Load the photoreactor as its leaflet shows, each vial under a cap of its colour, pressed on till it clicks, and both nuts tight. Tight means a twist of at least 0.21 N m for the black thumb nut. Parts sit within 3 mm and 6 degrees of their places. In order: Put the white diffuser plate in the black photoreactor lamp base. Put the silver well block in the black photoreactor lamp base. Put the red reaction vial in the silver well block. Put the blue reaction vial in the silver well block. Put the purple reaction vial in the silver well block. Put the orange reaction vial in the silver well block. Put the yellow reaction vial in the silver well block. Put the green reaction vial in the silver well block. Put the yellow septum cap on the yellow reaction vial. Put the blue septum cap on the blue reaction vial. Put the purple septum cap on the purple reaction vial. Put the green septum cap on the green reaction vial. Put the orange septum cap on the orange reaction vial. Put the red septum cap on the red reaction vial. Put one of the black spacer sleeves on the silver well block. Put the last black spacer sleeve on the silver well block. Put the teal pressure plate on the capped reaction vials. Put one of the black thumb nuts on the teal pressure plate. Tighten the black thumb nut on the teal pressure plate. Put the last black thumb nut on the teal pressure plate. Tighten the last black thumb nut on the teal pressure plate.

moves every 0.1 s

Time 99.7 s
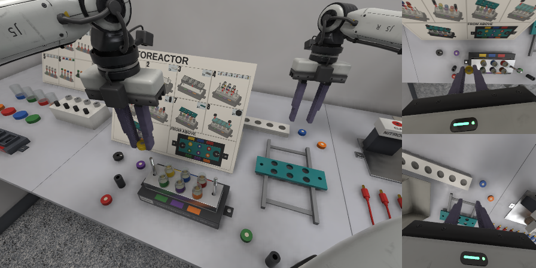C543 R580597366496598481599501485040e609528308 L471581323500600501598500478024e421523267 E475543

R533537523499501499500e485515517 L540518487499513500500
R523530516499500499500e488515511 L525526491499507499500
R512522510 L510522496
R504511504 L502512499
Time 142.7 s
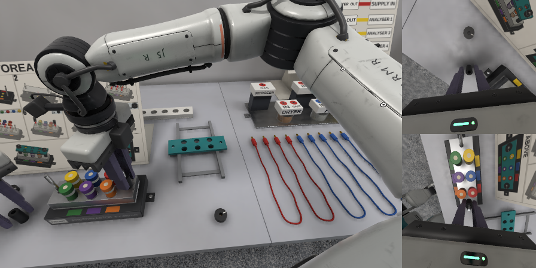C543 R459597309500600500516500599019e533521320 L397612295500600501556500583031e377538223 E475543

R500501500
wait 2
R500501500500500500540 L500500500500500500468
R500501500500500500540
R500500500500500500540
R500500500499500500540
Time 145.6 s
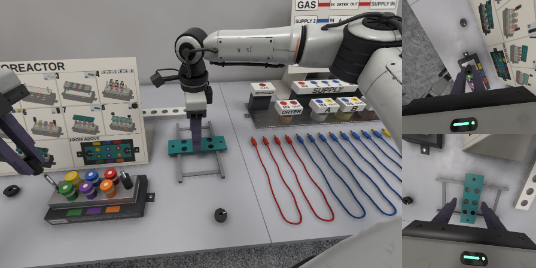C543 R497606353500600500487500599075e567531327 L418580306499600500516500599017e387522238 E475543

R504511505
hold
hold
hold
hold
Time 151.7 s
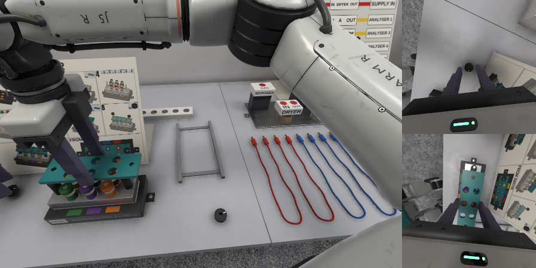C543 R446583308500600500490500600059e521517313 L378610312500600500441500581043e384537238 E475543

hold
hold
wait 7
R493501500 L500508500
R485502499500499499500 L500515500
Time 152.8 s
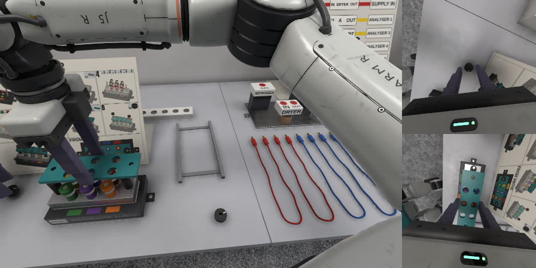C543 R445583308500600500490500600059e520517313 L378611312500600500441500581043e383538238 E475543

R484502498 L500516500
R488501498 L500511500
R494501500 L501505500
R498503500
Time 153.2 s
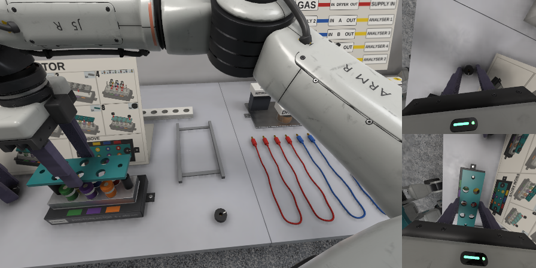C543 R440584307501600500490500599059e514519309 L378616312500600500441500581043e384540238 E475543

R499505500
R500506500
R500511500
R500516500
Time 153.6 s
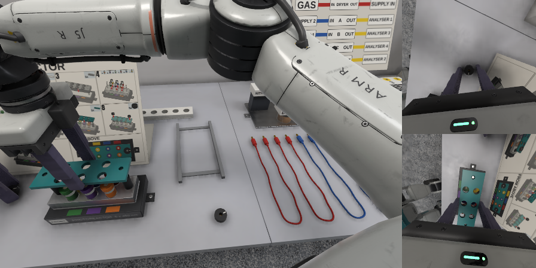C543 R440587307501600500489500599059e514520310 L378616312500600500441500581043e384540238 E475543

R500514500
R500510500
hold
hold
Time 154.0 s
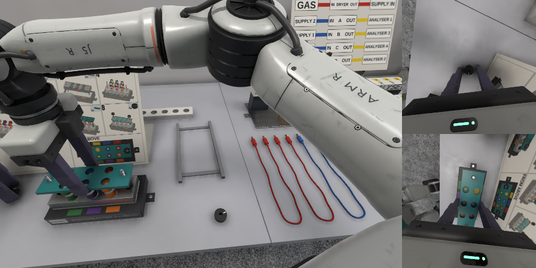C543 R440592307501600500490500599059e514523311 L378616312500600500441500581043e384540238 E475543

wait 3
R501502499500501500500
hold
R501502499500501499500
hold
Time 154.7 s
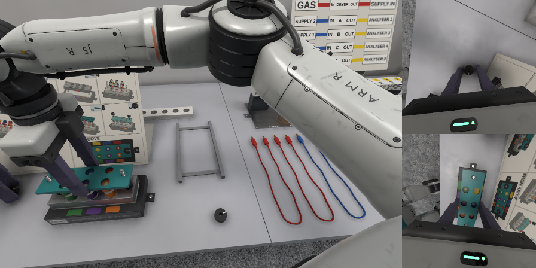C543 R440592307501600500491500600059e514522311 L378616312500600500441500581043e384540238 E475543

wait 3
R501503499500501499514 L500500500500500500460
R501503499500501499511 L500500500500500500460
L500500500500500500460
L499500500500500500462
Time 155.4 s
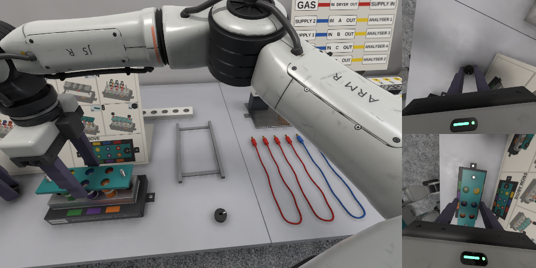C543 R440592307501600500491500600073e514523311 L378616312500600500441500581028e384540238 E475543

R500500500
R500499500500500500500 L500500500
hold
hold
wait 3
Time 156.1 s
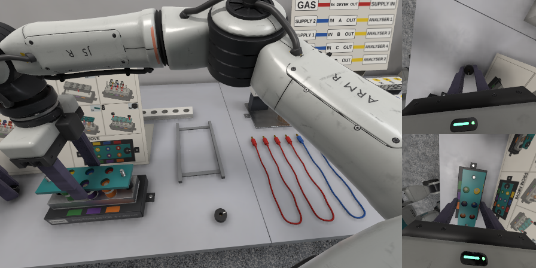C543 R440592307501600500491500600070e514523311 L378616312500600500441500581028e384540238 E475543

R505489500500499500500 L504486498500499500500
R514478500500496500500 L509471496500496500500e498483495
R532474500500491500500e530480512 L519459493500491500500
R548478499500486500500 L529454490500486500500
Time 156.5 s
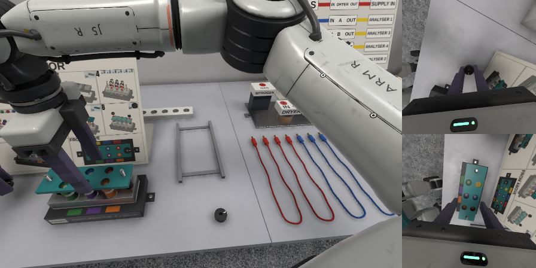C543 R447585307501600501484500599070e521517313 L383605311500600500436499577028e383534236 E475543

R557486496499480500500 L537453490500480499500
R560496493499476500500 L541455490499475499500
R560506493499471499500 L544459490499470499500
R559514493499468499500 L547465489499467500500
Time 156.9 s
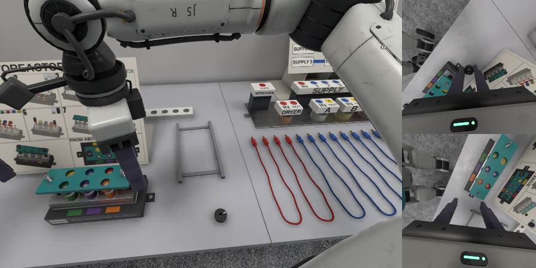C543 R472582305500600501451499587070e545516322 L400585307500600501413499549028e383525233 E475543

R557522492499469499500 L549478487499467500500
R555528492499471499500 L548492487499470499500
R552533492499476499500 L535505491499479499500
R550535491499482499500e547520499 L519511495499487499500
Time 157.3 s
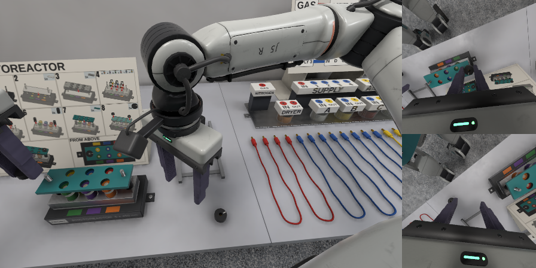C543 R496594302499600501419499559070e568524325 L419580302499600500400499509028e386520235 E475543

R545535490499486499500e541519496 L508509498
R537532491500488499500e533517495 L502503500500498499500
R525526493500491499500
R514518496500494499500
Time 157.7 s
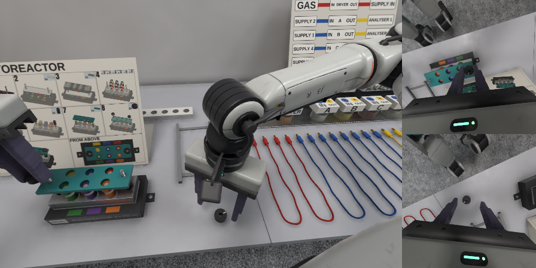C543 R512607298499600500410499543070e582532324 L421583301500600499400500503028e386521236 E475543

R506510499
hold
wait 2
R500500500500500500474
hold
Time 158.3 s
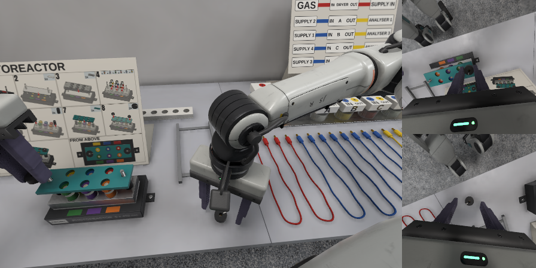C543 R514610298500600500409500541070e584533323 L421583301500600499400500503028e386521236 E475543

hold
hold
hold
hold
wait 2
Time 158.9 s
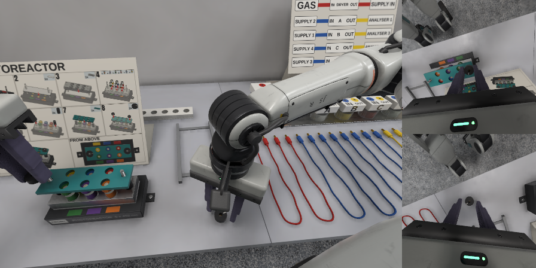C543 R514610298500600500409500541044e584533323 L421583302500600499400500503028e386521236 E475543

R499507500 L501501507
R499515500 L501502513500500501500
R499515500 L500503511
R499510499 L500504504
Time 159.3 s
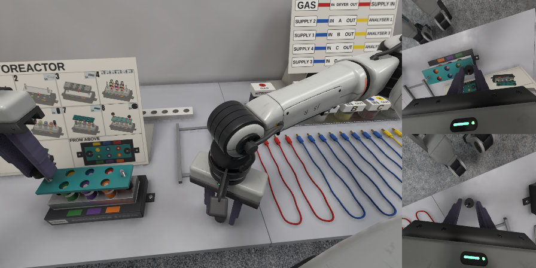C543 R513615298500600500409500541044e583536324 L421584305499600499400499503028e388521239 E475543

R500505499 L500505500501500500500
L500506500
L500506500e500499499
L500506500
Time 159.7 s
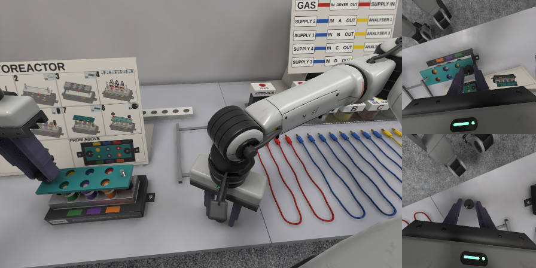C543 R513616298500600500409500541044e583536324 L421586305499600500400499503028e387521239 E475543

L500505500
L500505500
hold
hold
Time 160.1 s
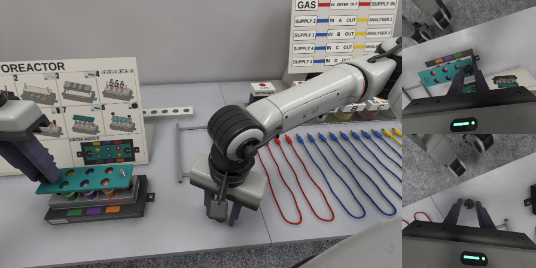C543 R513616298500600500409500541044e583536324 L421588305499600500400499503028e387522238 E475543

hold
L500500500500521500500
L500500500500542500500
L500500500500550500500
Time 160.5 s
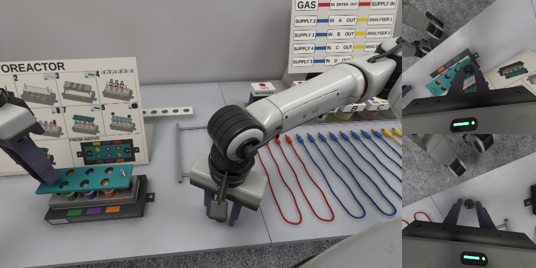C543 R513616298500600500409500541044e583536324 L421588305499600500409499542028e387523239 E475543

L500500500500550500500
L500500500500550500500
L500500500500550500500e500502501
L500500500500550500500
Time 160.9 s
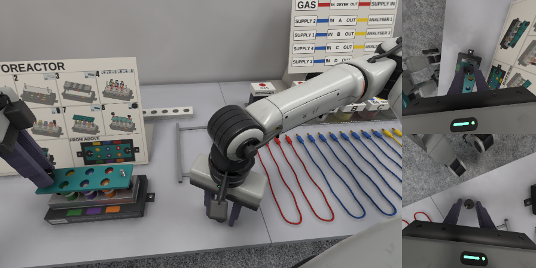C543 R513616298500600500409500541044e583536324 L421588305499600500463500593028e386525239 E475543

L500500500500550500500
L500500501499551500500
L500500501499551500500
L500500501500550500500e500502501
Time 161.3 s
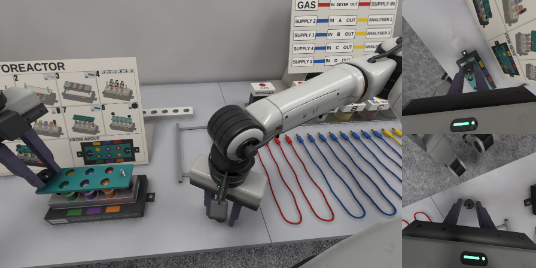C543 R513616298500600500409500541044e583536324 L421588305500600500538500593027e386527239 E475543

L500500501500550500500
L500500501500550500500
L500500501500550500500
L500500501500550500500
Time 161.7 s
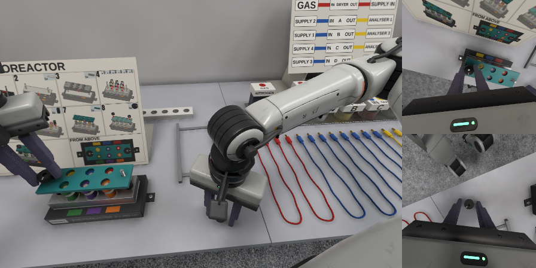C543 R513616298500600500409500541044e583536324 L421588305500600500591500542027e386529239 E475543

L500500501500550500500e500500500
L500499501500551500500
L500499501500547500500
L500499501500529500500
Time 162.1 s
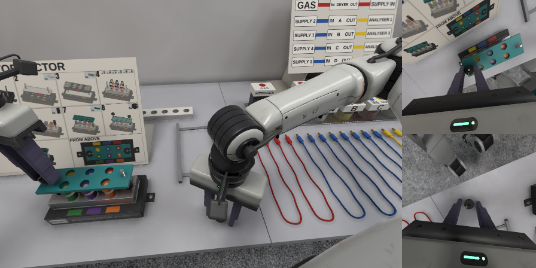C543 R513616298500600500409500541044e583536324 L421588305500600500596500473027e386530239 E475543

hold
L501499501500502500500
hold
hold
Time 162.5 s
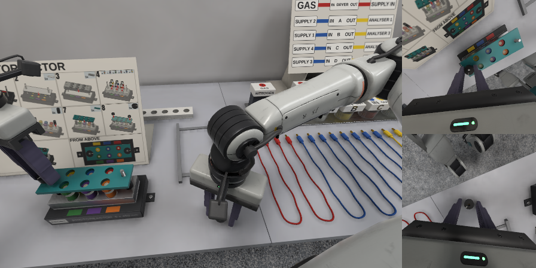C543 R513616298500600500409500541044e583536324 L421588305500600500595500469027e386530240 E475543

L500499501501498500514
L500500501501495500509
L500500501500491500500
L500500500500485500500
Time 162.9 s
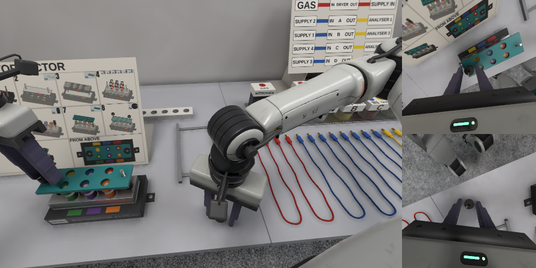C543 R513616298500600500409500541044e583536324 L421588305500600500598500478036e386530240 E475543

L500500499500469500500
L500500499500454500500
L500500500500448500500
L500500500500447500500e501495500
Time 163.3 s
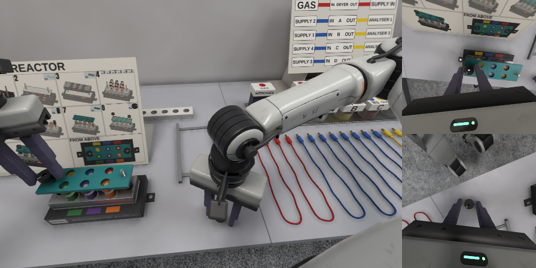C543 R513616298500600500409500541044e583536324 L421588305499600500590500544036e386530239 E475543

L500500500500446500500
L501500500500446500500
L500500500501446500500e500494498
L500500500501446500500
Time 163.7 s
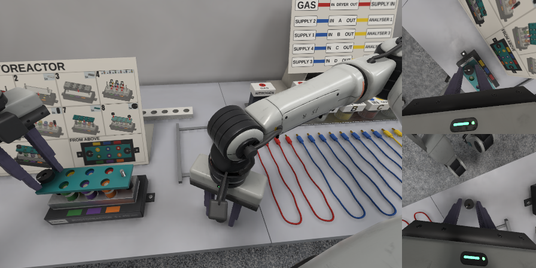C543 R513616298500600500409500541044e583536324 L421588305499600500529500596036e386527239 E475543

L500500500500447500500
L500500500500447499500
L500500500500446500500
L500500500500446500500e501494499
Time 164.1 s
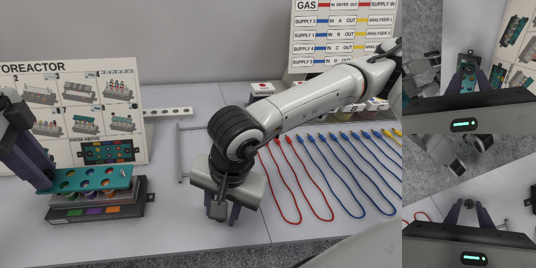C543 R513616298500600500409500541044e583536324 L421588305499600499451500587036e386526239 E475543

L500500500501446500500
L500500500501446500500
L500500500500447500500
L500500500500447500500e502492499
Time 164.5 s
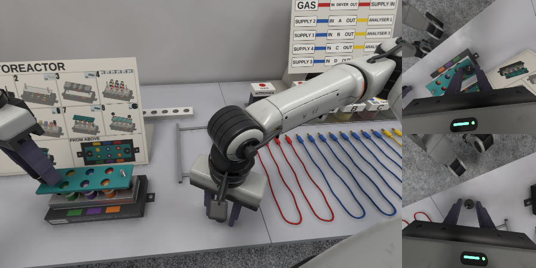C543 R513616298500600500409500541044e583536324 L421588305500600500403500524036e387524239 E475543

L500500500500446500500
L500499500500446500500
L500500500500447500500
L500500500500447500500
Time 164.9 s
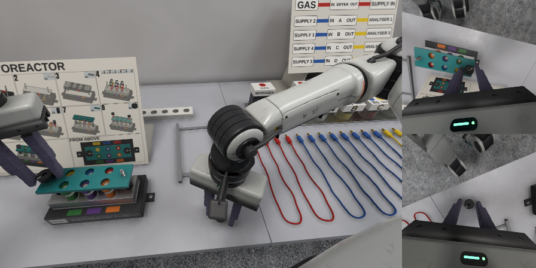C543 R513616298500600500409500541044e583536324 L421588305500600499415499447036e387521238 E475543

L500500500500446500500
L500500500501446500500e502491498
L500500500500447500500
L500499500500447500500
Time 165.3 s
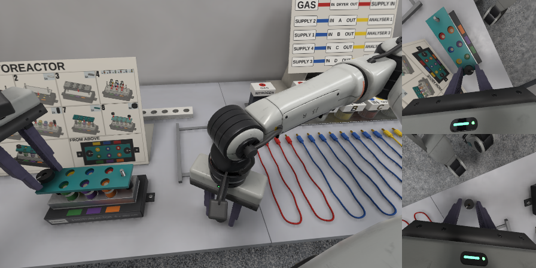C543 R513616298500600500409500541044e583536324 L421588305500600500480500402036e388518238 E475543

L500500500500446500500
L500500500500446500500
L500500500500446500500
L500500500500450500500e504490499
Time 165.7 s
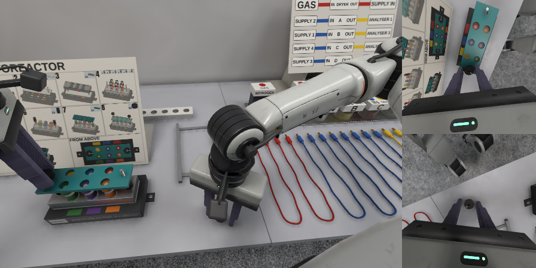C543 R513616298500600500409500541044e583536324 L421588305500600500558500418036e389515237 E475543

L500500500500469500500
hold
hold
hold
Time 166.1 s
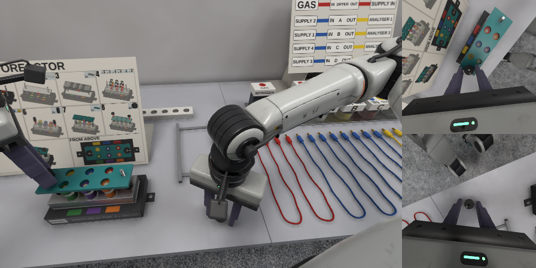C543 R513616298500600500409500541044e583536324 L421588305500600500571500430036e390513237 E475543

L500500500500502500479
L500500500500504500500
L500500500500508500500
L500500500500515500500
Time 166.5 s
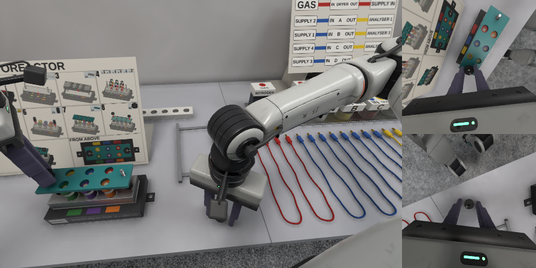C543 R513616298500600500409500541044e583536324 L421588305500600500564500423028e390514237 E475543

L500500500500531500500
L500500500500545500500
L500500500500552500500
L500500500500553500500
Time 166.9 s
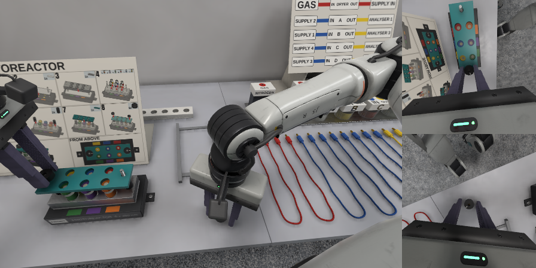C543 R513616298500600500409500541044e583536324 L421588305500600500502500400028e388517237 E475543

L500500500500553500500
L500500500500553500500e499504501
L500500500500553500500
L500500500500553500500
